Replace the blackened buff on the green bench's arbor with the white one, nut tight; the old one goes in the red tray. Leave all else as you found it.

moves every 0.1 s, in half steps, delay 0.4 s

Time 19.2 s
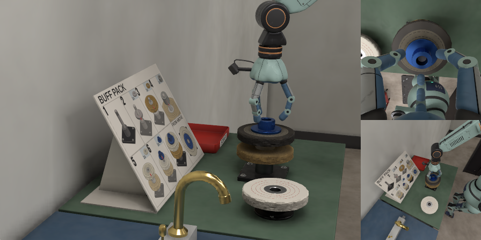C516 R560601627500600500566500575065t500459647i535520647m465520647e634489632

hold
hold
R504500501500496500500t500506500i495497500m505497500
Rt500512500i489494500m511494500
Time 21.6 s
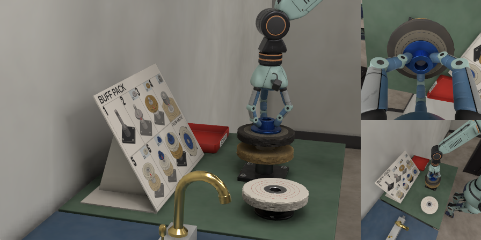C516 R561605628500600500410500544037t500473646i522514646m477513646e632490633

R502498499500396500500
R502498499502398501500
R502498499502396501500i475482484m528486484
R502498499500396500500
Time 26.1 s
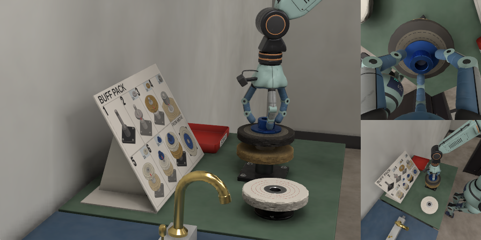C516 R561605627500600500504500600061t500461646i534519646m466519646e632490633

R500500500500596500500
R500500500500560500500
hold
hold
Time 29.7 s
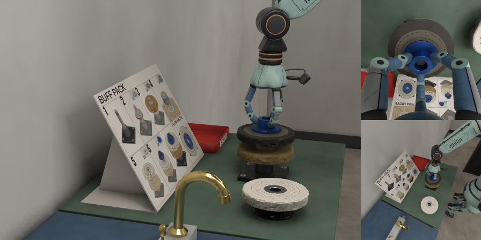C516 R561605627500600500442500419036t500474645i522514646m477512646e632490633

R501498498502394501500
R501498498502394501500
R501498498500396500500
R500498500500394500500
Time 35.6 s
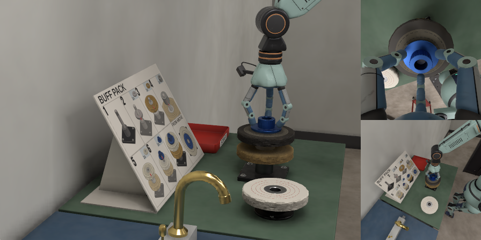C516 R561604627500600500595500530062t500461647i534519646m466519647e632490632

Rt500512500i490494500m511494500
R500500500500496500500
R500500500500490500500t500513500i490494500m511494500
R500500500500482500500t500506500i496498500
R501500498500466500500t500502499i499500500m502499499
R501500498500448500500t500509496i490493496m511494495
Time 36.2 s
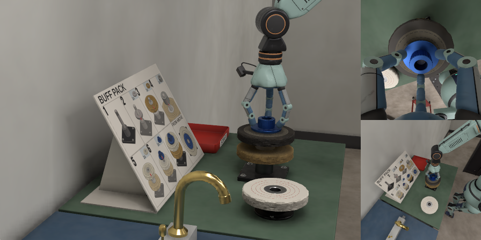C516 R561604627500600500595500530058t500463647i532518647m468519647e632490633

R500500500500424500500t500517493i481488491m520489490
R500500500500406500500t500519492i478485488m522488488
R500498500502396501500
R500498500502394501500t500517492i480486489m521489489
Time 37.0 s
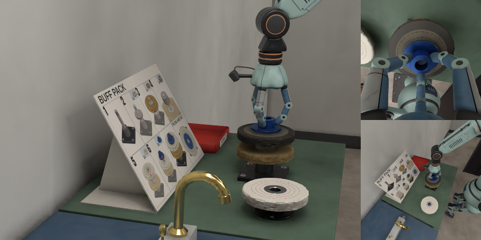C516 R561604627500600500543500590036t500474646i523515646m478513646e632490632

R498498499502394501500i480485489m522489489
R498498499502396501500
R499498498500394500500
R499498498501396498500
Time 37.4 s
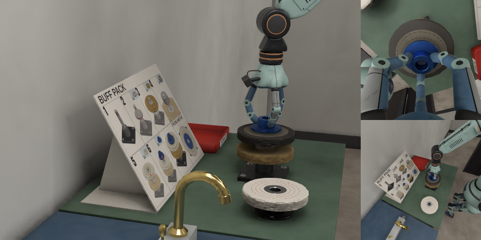C516 R561604627500600500466500594036t500475646i523515646m477513646e633490632

R499498498502394501500t500517493i481484489m523490489
R499498498502396501500
R499498498500396500500
R499498496500394500500
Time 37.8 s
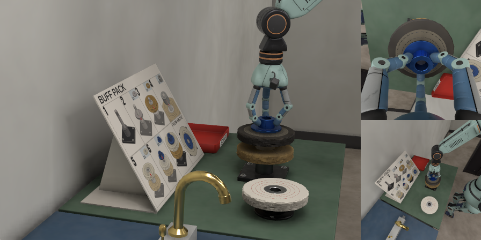C516 R561604627500600500409500542036t500475646i523515646m477513646e633490633

R501498496500396500500
R501498496502396501500
R501498496502394501500
R501498496501396498500
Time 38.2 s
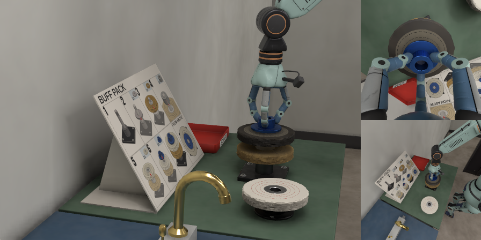C516 R561604628500600500407500464036t500474646i523514646m477513646e632490633

R503498497501394498500
R503498497500394500500
R503498497500394500500
R502498499502394501500i481485490m521491490
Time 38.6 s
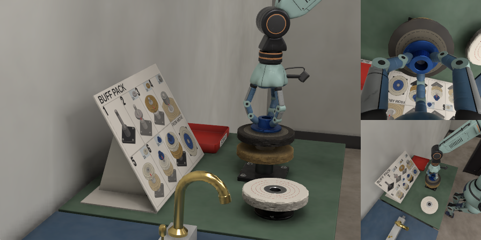C516 R561604628499600500460500408036t500474647i523514646m478513646e633490633

R502498499502394501500
R502498499501396498500
R502498499501396498500
R502498501500402500500
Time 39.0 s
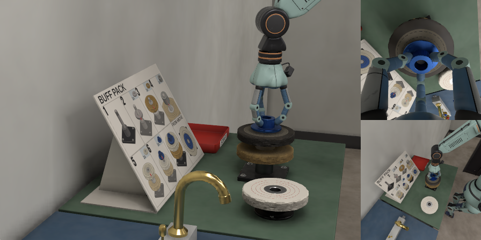C516 R560604627500600500537500407036t500474647i524513646m478512646e632490633

R502498501500438500500
hold
hold
R502500501500500500500
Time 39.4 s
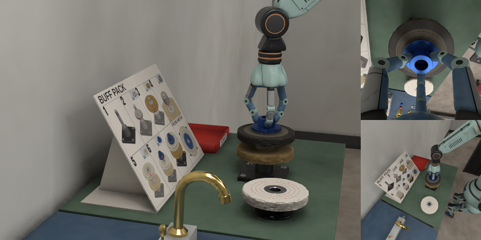C516 R561604627500600500592500461036t500474647i524513646m479513646e632490632

Rt500513495i485490493m515493494
R502498501500502500500t500504498i495496498m505497498
R502498501500504500500t500499500i501500500m499501500
R502500501500510500500t500497500i503502500m497502500
R500500500500518500500t500496500i504503500m496503500
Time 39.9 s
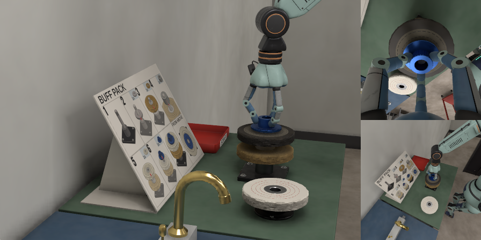C516 R561604627500600500599500488036t500474647i524513646m479513646e632490632

R500500500500534500500t500488500i510507500m488507500
R500500500500552500500i507505500m490505500
R500500500500574500500t500493500
R500500500500594500500t500499500i501501500
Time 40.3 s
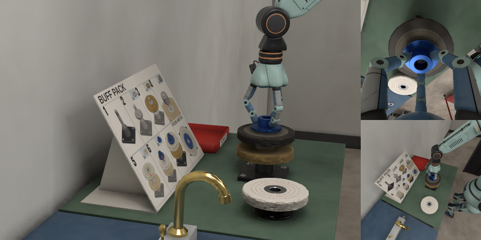C516 R561604627500600500598500482042t500471647i527514646m476514646e633490632

R500500500499602502500
R500500500498606501500
R500500500498606499500
R500500500500604500500
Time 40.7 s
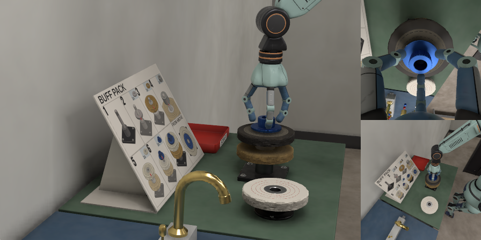C516 R561604627500600500585500447062t500460647i534519647m467519647e633490632

R500500500500604500500
R500500500498606499500
R500500500498606499500
R500500500500604500500
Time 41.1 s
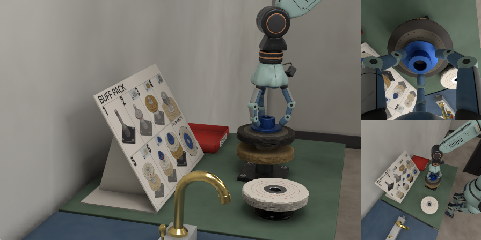C516 R561604627500600500513500401062t500461647i534519647m466520647e633490633

R500500500500602500500
R500500500499604502500
R500500500499606502500
R500500500498606499500
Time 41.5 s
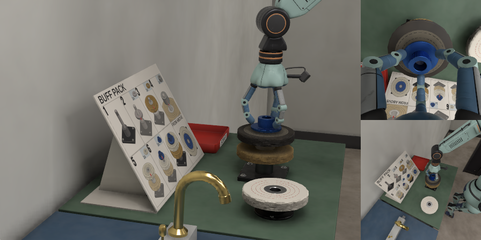C516 R561604627500600500438500421062t500461647i534519647m466520647e633490633

R500500500498604499500
R500500500499604502500
R500500500499606502500
R500500500498604499500
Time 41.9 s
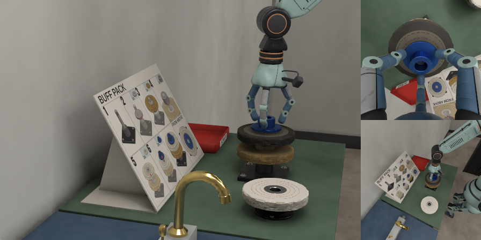C516 R561604627500600500401500490062t500461647i534519647m466520647e633490632

R500500500498606499500
R500500500500606500500
R500500500500604500500
R500500500499604502500
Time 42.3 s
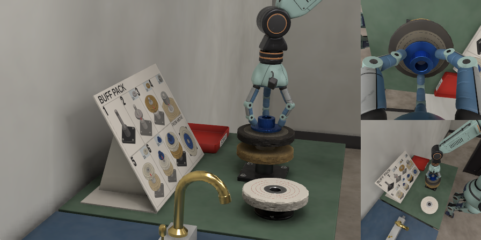C516 R561604627500600500422500563062t500461647i534519647m466520647e633490632

R500500500499604502500
R500500500500604500500
R500500500498604499500
R500500500498604501500
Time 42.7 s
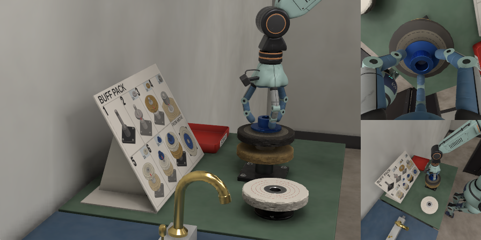C516 R561604627500600500482500598062t500461647i534519647m466520647e632490632

R500500500500604500500
R500500500500598500500
R500500500500560500500
R500498500500520500500
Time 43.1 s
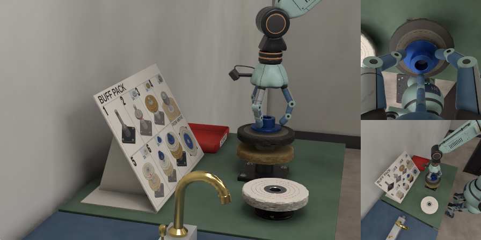C516 R561604627500600500565500576062t500461647i534519647m466520647e632490632

hold
R500500500
Rt500507500i495498500m505497500
R500500500500498500500t500513500i489495500m510494500
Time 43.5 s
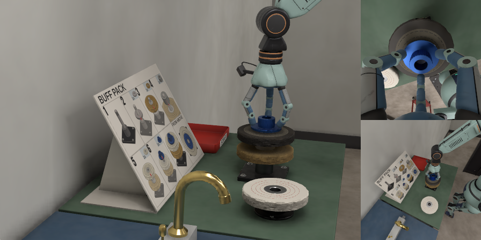C516 R561604627500600500596500529062t500461647i534519647m466520647e633490632

R500500500500496500500t500513500i489494500m510494500
R500500500500490500500t500506500i490494500m510494500
R500500500500482500500i496497500m504497500
R500500500500466500500t500503499i499499499m502499500
R500500500500448500500t500511496i489493495m510495496
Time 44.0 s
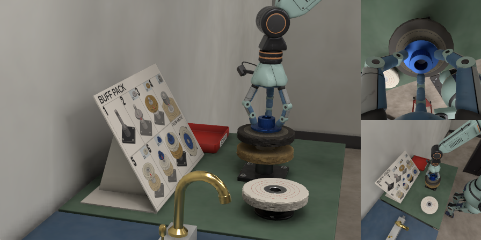C516 R561604627500600500596500529052t500467647i530517647m470518647e633490632

R500500500500426500500t500519492i480487489m520490490
R500500500502406501500t500516494i482488492m517492492
R500500500502396501500i484488492
R500498500500394500500t500516494i482486491m518491491
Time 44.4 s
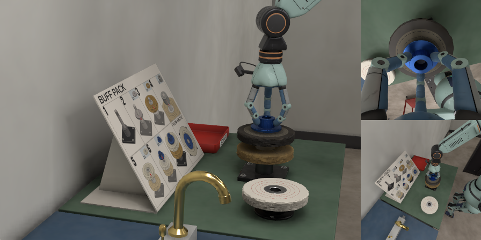C516 R561604627500600500592500540040t500472647i524515647m476513647e633490633

R500498500501396498500t500518493i480485490m520489490
R500500500502396501500i479485489m521489489
R500500500502394501500
R500498500500394500500
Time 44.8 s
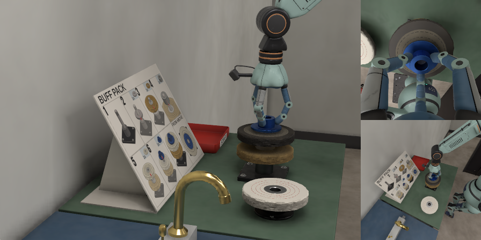C516 R561604627500600500544500590037t500474646i523515646m477513646e633490632

R498498499501396498500t500517493i481485490m520490490
R498500499502394501500
R499500498502394501500
R499498498500396500500
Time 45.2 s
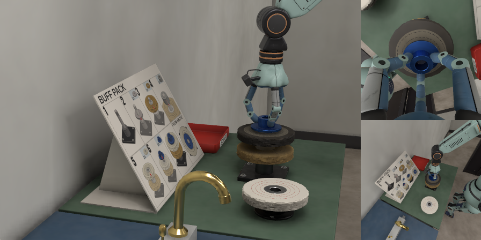C516 R561604627500600500467500594036t500475646i523515646m477513646e633490632

R499500498501396498500
R499500498502394501500
R499498498502394501500
R501500498500394500500
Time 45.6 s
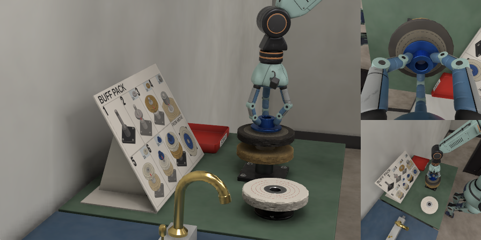C516 R561604627500600500409500542036t500475646i523515646m477513646e633490632

R501500496500396500500
R501498496500394500500
R501500496502394501500i482484490m521491490
R501500496502396501500
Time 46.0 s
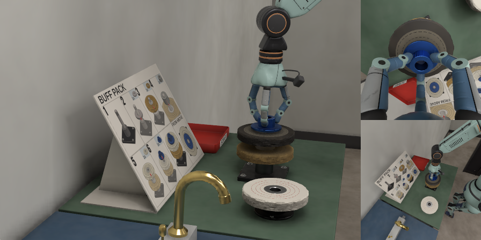C516 R561604628500600500406500465036t500474646i523515646m477513646e633490633

R501500496502394499500
R501500498501394498500
R502500499500394500500
R502500499500396500500
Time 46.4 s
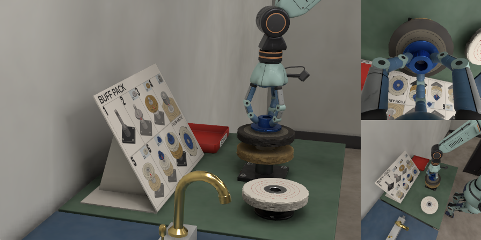C516 R561604628500600500459500409036t500474647i523514646m477512646e633490633

R502500499500394500500
R502500499500394500500
R502500499502394501500
R502500499502402501500
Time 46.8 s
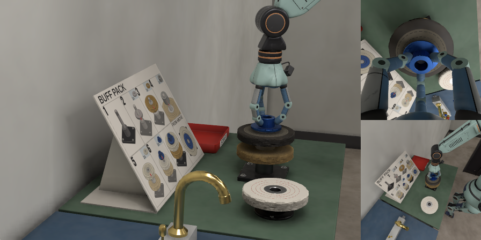C516 R560604627500600500537500407036t500474647i523514646m478513646e633490633

R502500499500440500500
R502500501500478500500
hold
hold
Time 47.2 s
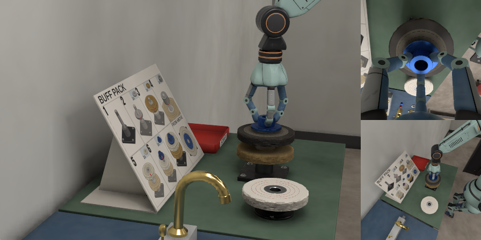C516 R561604627500600500592500462036t500474647i523514646m478513646e633490633

Rt500509497i490492496m510495496
R502500501500506500500t500501500i499500500m500500501
R500500500500512500500t500498500i502501500m498501500
R500500500498518499500t500496500i503502500m496502500
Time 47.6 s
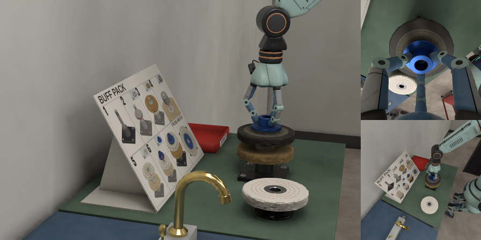C516 R561604627500600500599500488036t500474647i524513646m478513646e633489632

R500500500498534499500t500490499i508505499m491505499
R500500500500552500500t500487499i510506500m490506500
R500500500500576500500t500492499i507504500m492504500
R500500500500596500500t500497500i503502500
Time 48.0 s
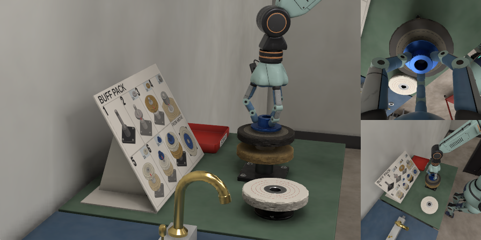C516 R561604627500600500598500482041t500471647i526514647m477514647e633489632

R500500500498606499500t500501500
R500500500498608499500
R500500500500608500500
R500500500500610500500
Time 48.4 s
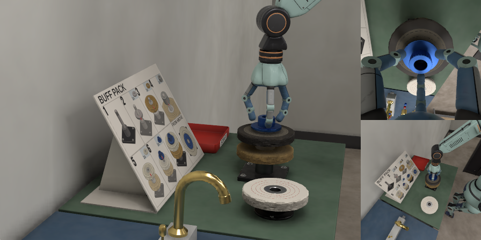C516 R561604627500600500579500439062t500460646i534519646m467519646e633489633

R500500500498608499500
R500500500498608499500
R500500500500608500500
R500500500500608500500
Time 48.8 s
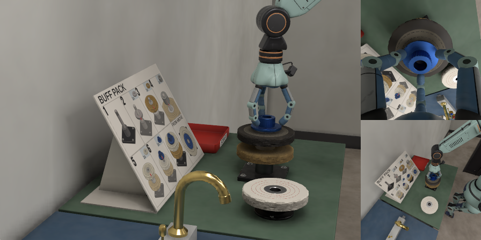C516 R561604627500600500510500400062t500461646i534519646m466519646e633490632

R500500500499608502500
R500500500499608502500
R500500500498608499500
R500500500498608499500
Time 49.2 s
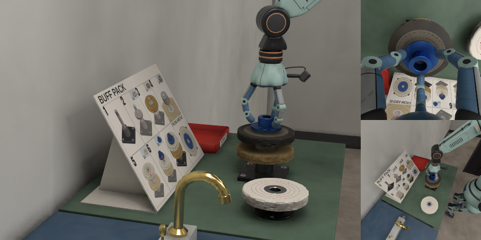C516 R561604627500600500434500425062t500461646i534519646m466519646e633490632

R500500500498610499500
R500500500499608502500
R500500500499608502500
R500500500500600500500
